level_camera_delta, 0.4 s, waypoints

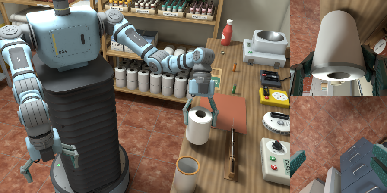R -275 639 485, 0 100 0, 88 0 48, 120. L 197 600 671, -5 82 -57, 100 0 -8, 82. Camera 705, 0 59 81, 100 -1 0

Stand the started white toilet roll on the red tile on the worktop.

R500500500 L597496621500500500498
